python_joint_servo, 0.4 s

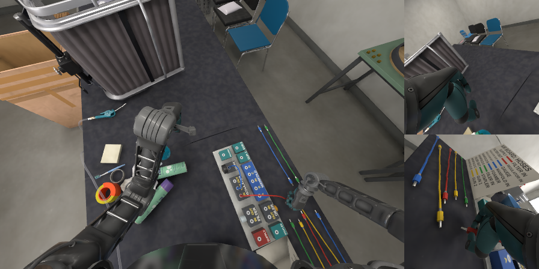R joints 6 78 -65 89 -82 65 7, 148 -486 43, 4 19 -98, -98 21 0, 2, tips 17 34 106, 18 58 108, 6 44 67, -10 41 59. L joints 20 1 -27 131 -7 -115 23, 450 91 419, 0 0 -100, -100 0 0, 11, tips 18 -28 106, 18 -65 107, 6 -43 75, -10 -41 66. Torso joints 507. Base. Head 0 69. Camera 216 0 895, 36 0 -93, 0 -100 0
right.servo_j([0.107, 1.362, -1.132, 1.555, -1.430, 1.139, 0.119])
right.gripper.move(0.002)
right.move_thumb(0.017, 0.034, 0.106)
right.move_index(0.018, 0.058, 0.108)
right.move_middle(0.006, 0.044, 0.067)
right.move_ring(-0.010, 0.041, 0.059)
left.servo_j([0.352, 0.021, -0.475, 2.284, -0.126, -2.009, 0.408])
left.gripper.move(0.011)
left.move_thumb(0.018, -0.028, 0.106)
left.move_index(0.018, -0.065, 0.107)
left.move_middle(0.006, -0.043, 0.075)
left.move_ring(-0.010, -0.041, 0.066)
torso.move(0.507)
base.move(0.000, 0.000, 0.000)
head.move(0.000, 1.200)

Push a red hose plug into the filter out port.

right.servo_j([0.105, 1.376, -1.131, 1.570, -1.424, 1.140, 0.120])
right.gripper.move(0.000)
right.move_thumb(0.018, 0.041, 0.103)
right.move_index(0.019, 0.050, 0.104)
right.move_middle(0.006, 0.045, 0.062)
right.move_ring(-0.010, 0.042, 0.056)
left.move_thumb(0.017, -0.028, 0.106)
